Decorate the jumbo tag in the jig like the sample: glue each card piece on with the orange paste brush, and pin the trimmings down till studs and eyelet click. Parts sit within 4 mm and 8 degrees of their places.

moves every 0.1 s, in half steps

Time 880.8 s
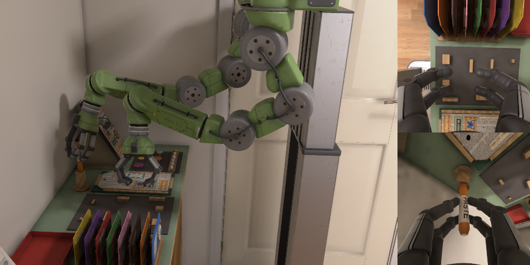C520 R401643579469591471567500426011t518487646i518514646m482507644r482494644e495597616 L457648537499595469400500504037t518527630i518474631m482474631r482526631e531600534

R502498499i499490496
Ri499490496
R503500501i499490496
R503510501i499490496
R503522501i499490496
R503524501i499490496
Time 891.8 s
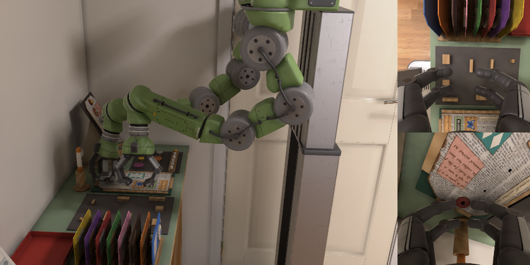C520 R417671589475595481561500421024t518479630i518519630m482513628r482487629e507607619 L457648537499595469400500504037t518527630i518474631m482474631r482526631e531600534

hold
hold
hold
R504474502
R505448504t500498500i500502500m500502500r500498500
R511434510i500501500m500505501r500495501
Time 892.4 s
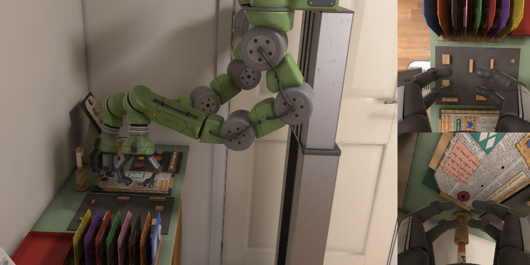C520 R417664590475595481561500421028t518478630i518522630m482516628r482484629e508607620 L457648537499595469400500504037t518527630i518474631m482474631r482526631e531600534

R522438517t500499500m500506501r500494501
R540448536500492500500m500505501r500495501
R558462554500484500500m500503501r500497501
R573482568499480498500m500502501
R582494575499480498500m500501501
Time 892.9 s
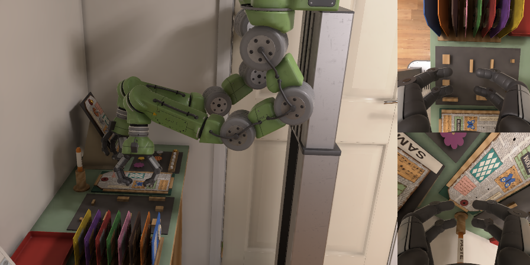C520 R430655602477595478569500427029t518478630i518522630m482522630r482479630e519608625 L457648537499595469400500504037t518527630i518474631m482474631r482526631e531600534

R584502578501482497500
R580502580502482499500
R577500582502480499500
R573500587501478497500
R565498594501476497500
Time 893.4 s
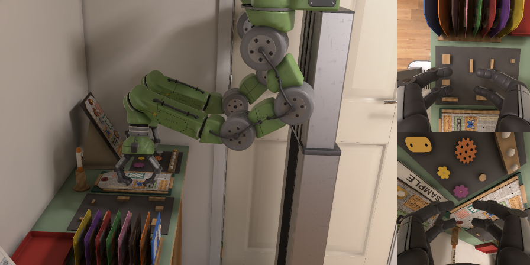C520 R448655620480595475579500439029t518478630i518522630m482522630r482478630e536611630 L457648537499595469400500504037t518527630i518474631m482474631r482526631e531600534

R557502599499476498500
R549510599500476500500
R545520592502476499500
R534534573502480499500
R523544549502488499500
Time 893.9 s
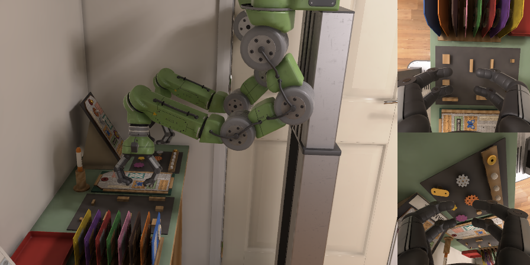C520 R461660644486595471590500457029t518478630i518522630m482522630r482478630e540612632 L457648537499595469400500504037t518527630i518474631m482474631r482526631e531600534

R514548527502494499500
R505542513 L502500499
R502526503
hold
hold
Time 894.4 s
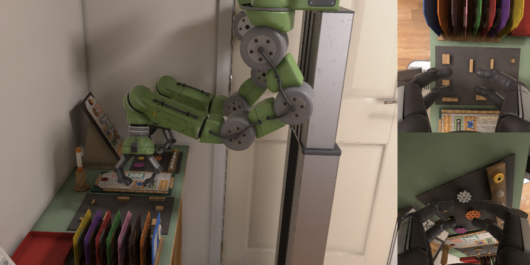C520 R462667647487595471591500458029t518478630i518522630m482522630r482478630e540614633 L457648537499595469400500504037t518527630i518474631m482474631r482526631e531600534

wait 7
R502500499
hold
hold
hold
R502504499
R503510501
R504516500
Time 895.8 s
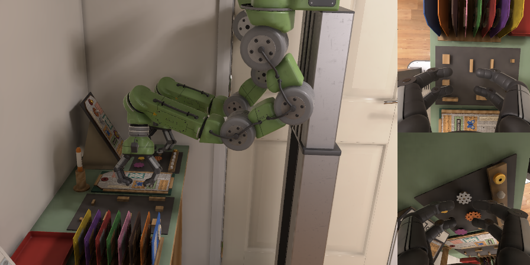C520 R462669647487595472591500458029t518478630i518522630m482522630r482478630e540614633 L457648537499595469400500504037t518527630i518474631m482474631r482526631e531600534

R505516501t500503500i500497500m500497500r500502500
R504510500t500505500i500495500m500495500r500505500
R502502499t500505500
R501498497i500495500m500495500r500505500
Rt500498500i500499500m500499500r500501500
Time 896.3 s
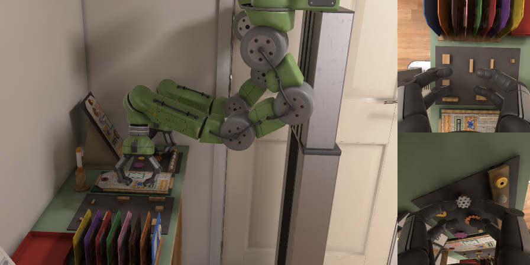C520 R462670647487595472591500458021t518482631i518519631m482516630r482484630e540615632 L457648537499595469400500504037t518527630i518474631m482474631r482526631e531600534

Rt500500499i500496498m500498499r500502499
Rt500501498m500498498r500502498
Rt500503498i500495498m500496498r500504498
Rt500504499m500497499r500503499
hold
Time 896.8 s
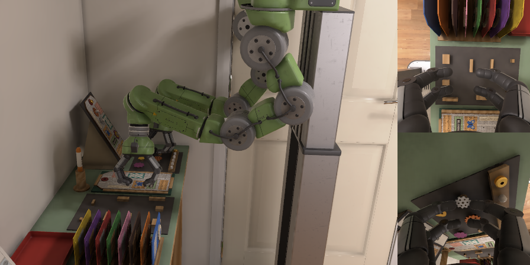C520 R462670647487595472591500458021t518481630i518518631m482513628r482487628e540615632 L457648537499595469400500504037t518527630i518474631m482474631r482526631e531600534

hold
hold
R502490499
R502480499
R500474496
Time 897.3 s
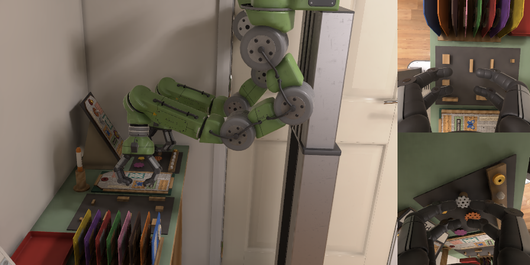C520 R462668647487595472591500458021t518481631i518518631m482513628r482488628e540614632 L457648537499595469400500504037t518527630i518474631m482474631r482526631e531600534

R498478489
R493486472500502500500
R483494452500506500500
R475502431500508500500
R468504415500510500500
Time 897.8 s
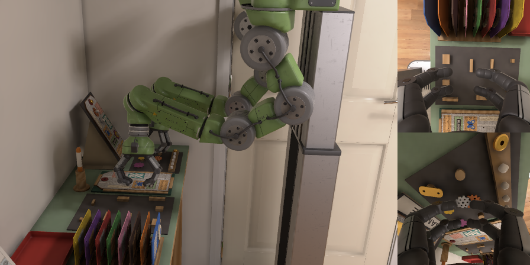C520 R458666638486595473589500455021t518481631i518518631m482513628r482488628e540614631 L457648537499595469400500504037t518527630i518474631m482474631r482526631e531600534

R464502405500510500500
R462500401498512501500
R461498400498512501500
R461496400498510501500
R462496401498510501500
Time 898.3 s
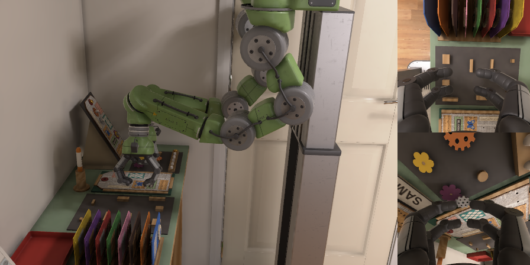C520 R447666610484595474584500446021t518481631i518518631m482513628r482488628e535614629 L457648537499595469400500504037t518527630i518474631m482474631r482526631e531600534

R464498400498512501500
R466500404498510501500
R468500407498510501500
R473502423498508501500
R479504441499506503500
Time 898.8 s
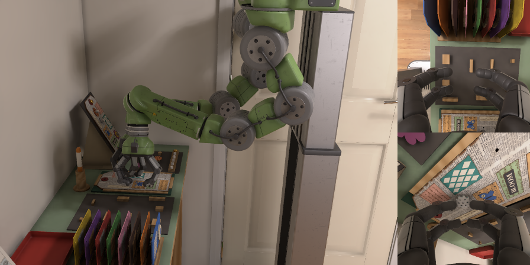C520 R439667589482595475580499439021t518481631i518518631m482513628r482488628e525612624 L457648537499595469400500504037t518527630i518474631m482474631r482526631e531600534

R486512464499504503500
R493518481
R497514495
hold
R501498502
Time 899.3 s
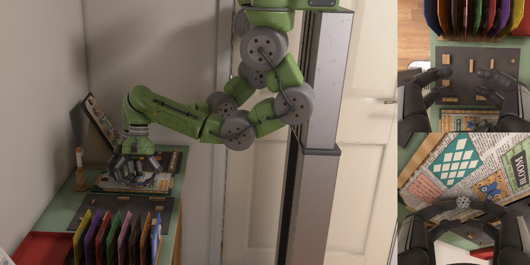C520 R437670584481595476578500438021t518481631i518518631m482513628r482488628e523612622 L457648537499595469400500504037t518527630i518474631m482474631r482526631e531600534

hold
R503498501
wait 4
R503502501
R504504502t500502498i500496498
R504506502t500501499i500499499
Rt500499500i500501500m500501500r500499500
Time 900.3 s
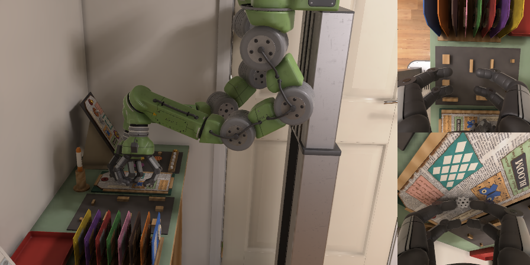C520 R437671584480595475578500438021t518481630i518518631m482513628r482488628e524612622 L457648537499595469400500504037t518527630i518474631m482474631r482526631e531600534

Rt500498500i500502500m500502500r500498500
Rt500497500i500503500m500503500r500497500
Rm500506501r500494501
Rt500499500m500506501r500494501
Rm500505502r500495502
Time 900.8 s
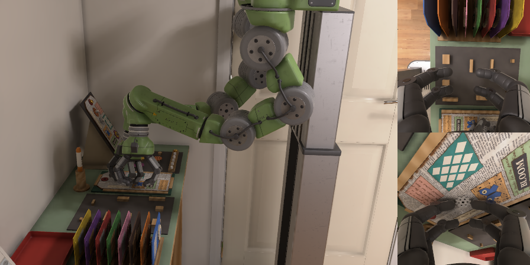C520 R437671584480595475578500438026t518478630i518521631m482518629r482482629e524612622 L457648537499595469400500504037t518527630i518474631m482474631r482526631e531600534

Rt500501500
hold
hold
R503484501r500499500
R503470505t500498500i500502500m500503500r500497500
R511470522t500494500i500506500m500506500r500494500
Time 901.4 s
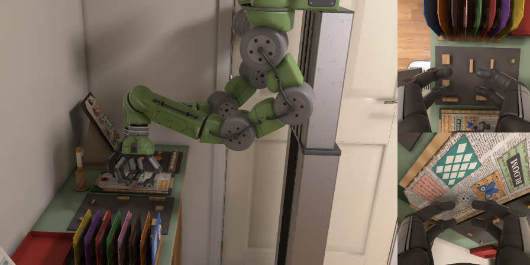C520 R437667585480595475578500438028t518478630i518522631m482522631r482478630e524612622 L457648537499595469400500504037t518527630i518474631m482474631r482526631e531600534

R520482542499496498500m500506500
R534490568500494500500r500496500
R545496587500492500500
R552500599502490499500
R553500601502490499500
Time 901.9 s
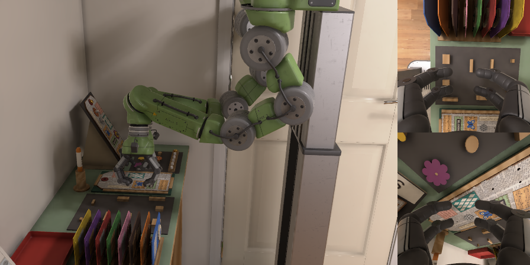C520 R447665605482595474582500443038t518473630i518527631m482527631r482473631e534613628 L457648537499595469400500504037t518527630i518474631m482474631r482526631e531600534

R552498602502490499500
R551496600502490499500
R544496593500490500500
R536500581500492500500
R527508561502494499500
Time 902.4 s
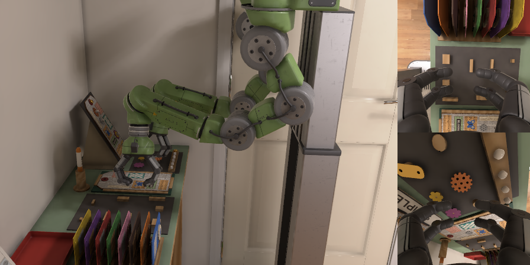C520 R458665626483595472586500449038t518473630i518527631m482527631r482473631e544613630 L457648537499595469400500504037t518527630i518474631m482474631r482526631e531600534

R519512540
R511510519
hold
hold
hold
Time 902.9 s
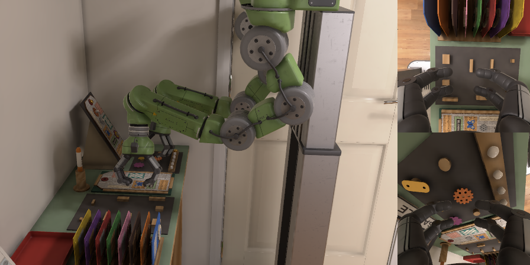C520 R460667632484595473587500451038t518473630i518527631m482527631r482473631e545614630 L457648537499595469400500504037t518527630i518474631m482474631r482526631e531600534

hold
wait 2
R501506502
R502514503
R504516502500498500500
R504514502t500504500i500497500m500497500r500503500
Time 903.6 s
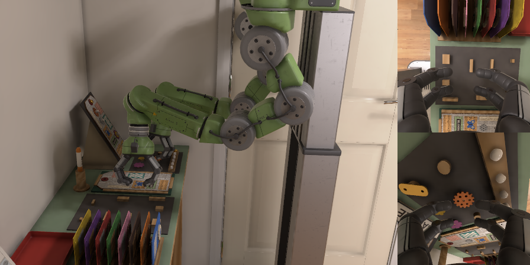C520 R460669632485595473587500451038t518473630i518527631m482527631r482473631e545614630 L457648537499595469400500504037t518527630i518474631m482474631r482526631e531600534

R503510501t500506500i500495500m500495500r500505500
R502504499i500495500m500495500r500505500
Rt500503500i500495500m500495500r500505500
Rt500498499i500498499m500499499r500501499
Rt500500498i500495498m500497498r500503498
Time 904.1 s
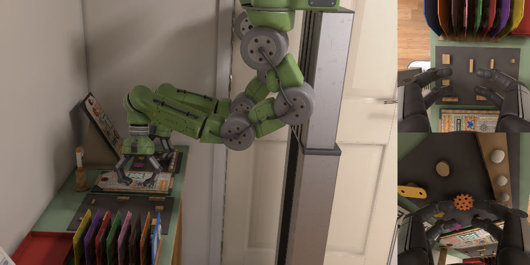C520 R461670632485595473587500451030t518476630i518523631m482521630r482479630e545614630 L457648537499595469400500504037t518527630i518474631m482474631r482526631e531600534

Ri500496498
Rt500504499i500496499m500497499r500503499
Ri500496499m500497500
Ri500497499m500499500
Rt500503500i500496499r500500501
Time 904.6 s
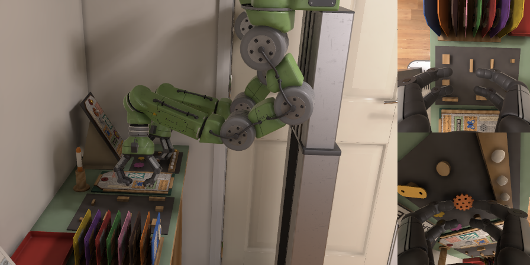C520 R460670632485595473587500451030t518477630i518522631m482518629r482482629e545614630 L457648537499595469400500504037t518527630i518474631m482474631r482526631e531600534

hold
Rt500503499
R502498499
R500490500
R500480500
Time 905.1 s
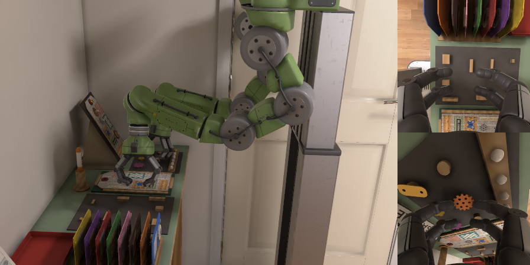C520 R460669632485595473587500451030t518477631i518523631m482518629r482482630e545614630 L457648537499595469400500504037t518527630i518474631m482474631r482526631e531600534

R498476497
R496478489500502500500
R485486474
R472494456499504498500
R458500437500506500500
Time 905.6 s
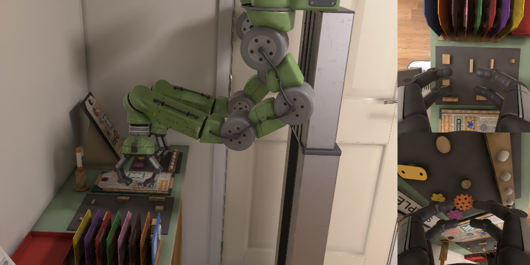C520 R456666626485595473586500449030t518477631i518523631m482518629r482482630e542613630 L457648537499595469400500504037t518527630i518474631m482474631r482526631e531600534

R448500424500508500500
R443502415500508500500
R441500412498508501500
R441500409499508503500
R442500411499508503500i500495498
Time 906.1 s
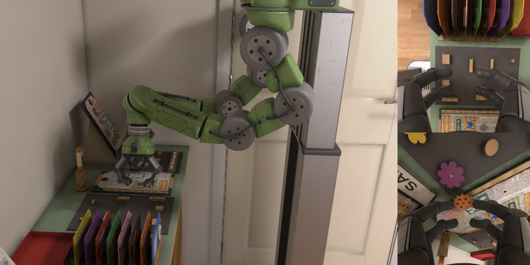C520 R442667606483595475583500444030t518477631i518523631m482518629r482482630e529612628 L457648537499595469400500504037t518527630i518474631m482474631r482526631e531600534

R443500415498508501500m500499500r500501499
R446498421498508501500
R455498432499508503500
R465504446499506503500
R477512465
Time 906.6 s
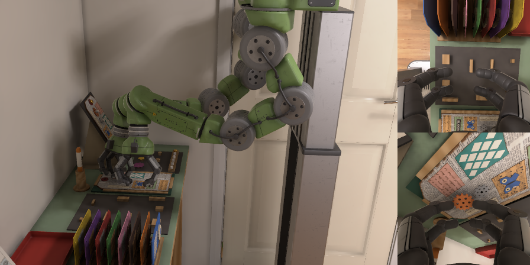C520 R428668586481595476579500438030t518477631i518522631m482517629r482482629e516609621 L457648537499595469400500504037t518527630i518474631m482474631r482526631e531600534

R488516479498502501500
R496512493
hold
Rm500501501r500500501
R503500501
Ri500496498m500501500
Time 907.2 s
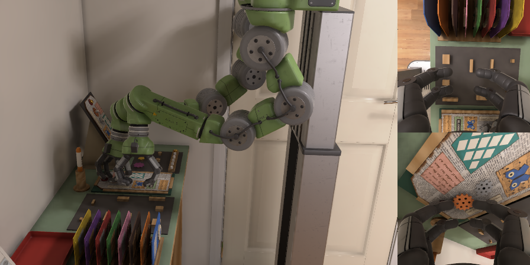C520 R427670585481595475578500438030t518477631i518522631m482518630r482482630e514609620 L457648537499595469400500504037t518527630i518474631m482474631r482526631e531600534

hold
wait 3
R504500502
R504504502t500502499i500497499
R502504503t500501500i500499500
Rt500499500i500501500r500499500
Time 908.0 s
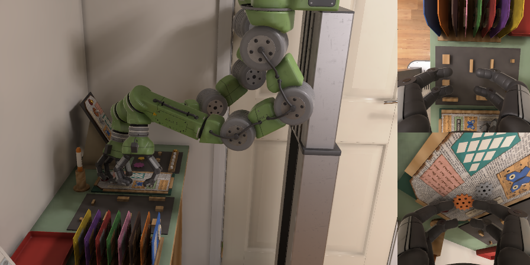C520 R427671585481595475578500438030t518477631i518523631m482518629r482482630e514609620 L457648537499595469400500504037t518527630i518474631m482474631r482526631e531600534

Rt500498500i500502500m500502500r500498500
Rt500497500i500503500m500503500r500497500
Rt500497500i500504500m500506501r500493501
Ri500502500m500506501
Rt500500499
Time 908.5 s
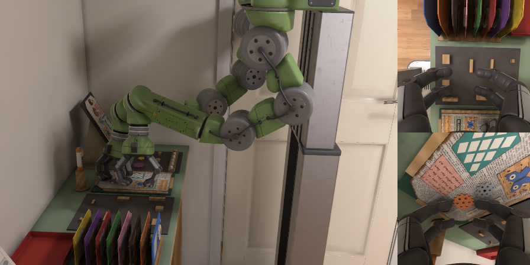C520 R427671585481595475578500438037t518473631i518526631m482524630r482476630e514609620 L457648537499595469400500504037t518527630i518474631m482474631r482526631e531600534

hold
Rt500501500
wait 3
R501476502
R502452503
R506436510
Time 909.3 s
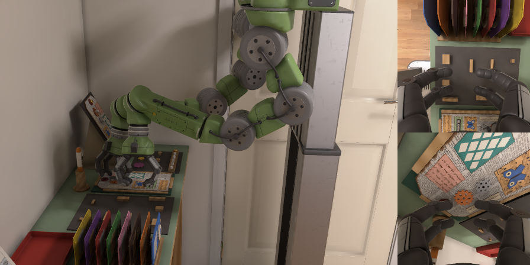C520 R427666586481595475578500438036t518474631i518526631m482525630r482475631e514608621 L457648537499595469400500504037t518527630i518474631m482474631r482526631e531600534

R513440522502504499500t500503500i500497500m500498501r500503500
R526450543502526499500t500505500i500494500m500496501r500505500e532504514
R541464562500552500500m500495500r500505500e556514520
R554480579500564500500t500503500i500495500m500495500r500504500
R556488590500566500500t500502500r500503500
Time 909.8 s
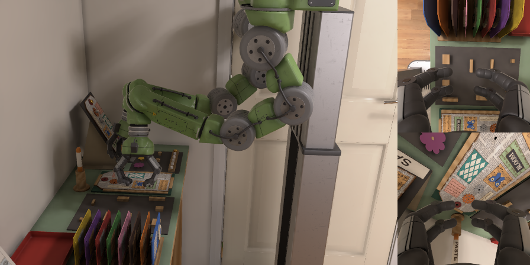C520 R434655598474595482557500418025t518479631i518520631m482521631r482480631e525610625 L457648537499595469400500504037t518527630i518474631m482474631r482526631e531600534

R556496597501566497500t500499500i500499500m500499500r500501500
R551496600501566497500t500500499i500496498m500496498r500504498
R543498600502568499500t500501500i500499500m500499500r500501500
R534498601502572499500t500502499i500497499m500497499r500502499
R519498603502574499500t500502501i500501501m500501501r500499501
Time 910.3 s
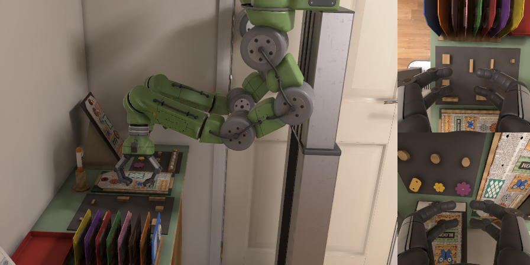C520 R446654624469595499501500400021t518481630i518517630m482517630r482483630e541610629 L457648537499595469400500504037t518527630i518474631m482474631r482526631e531600534

R508500607502572499500t500501500i500501500
R501510604502572499500
R498520594502570499500
R498534575503554501500
R500546554501536502500
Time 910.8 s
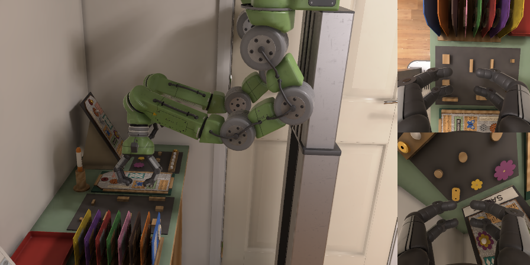C520 R446658648475595517445500417021t518482630i518518630m482518631r482482630e538610630 L457648537499595469400500504037t518527630i518474631m482474631r482526631e531600534

R501548530501518502500
R501542513
R502524503
hold
hold
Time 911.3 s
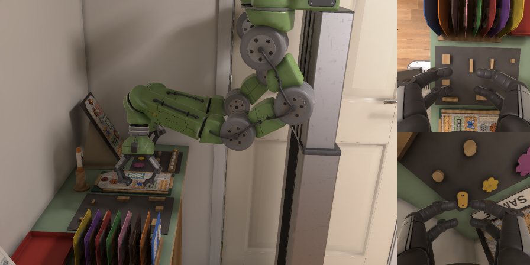C520 R446666653476595519438500421021t518482630i518518630m482518631r482482631e538612630 L457648537499595469400500504037t518527630i518474631m482474631r482526631e531600534

R502500499
hold
hold
hold
R502506499500502500500
R504514500
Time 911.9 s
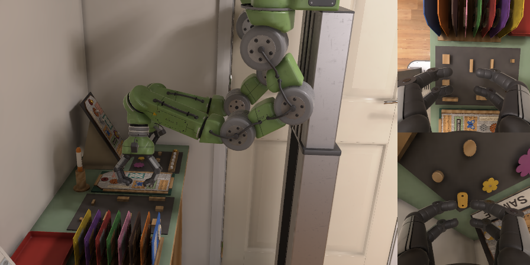C520 R446667653476595519438500421021t518482630i518518630m482518631r482482631e538612630 L457648537499595469400500504037t518527630i518474631m482474631r482526631e531600534

R504518500500502500500
R504516502500502500500t500503500i500497500m500497500r500503500
R501510502t500505500i500495500m500495500r500505500
Rm500495500r500505500
R501498502t500504500i500495500m500495500r500505500
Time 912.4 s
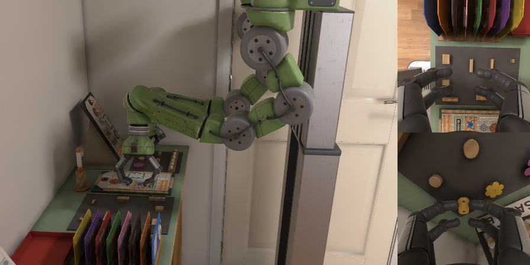C520 R447670653476595519437500422015t518485630i518515631m482515631r482485631e538612630 L457648537499595469400500504037t518527630i518474631m482474631r482526631e531600534

Rt500499499i500498499m500499499r500501499
Rt500501498i500495497m500497498r500502498
hold
Rt500504499i500495498m500497499r500503499
hold
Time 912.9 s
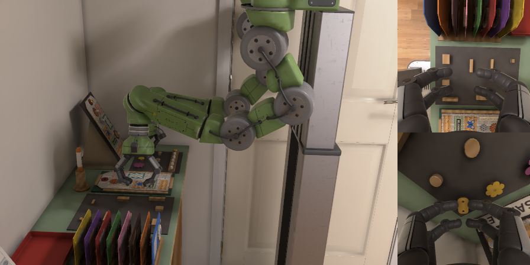C520 R447670653476595519437500422014t518484630i518515631m482510629r482489629e538612630 L457648537499595469400500504037t518527630i518474631m482474631r482526631e531600534

hold
hold
R502490499
R502480499
R502476496500502500500
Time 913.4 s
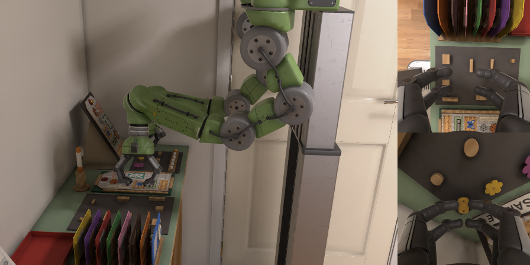C520 R447668653476595519437500422014t518485631i518515631m482509629r482491629e538612630 L457648537499595469400500504037t518527630i518474631m482474631r482526631e531600534

R507478489500506500500
R514486473500514500500
R523496456500524500500
R534500433500536500500
R543500416500544500500
